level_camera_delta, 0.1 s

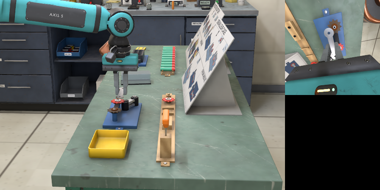R -75 457 1364, 0 100 0, -100 0 7, 15. Camera 556, 0 33 94, 100 1 0

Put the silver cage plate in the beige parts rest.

R552494511500500500485
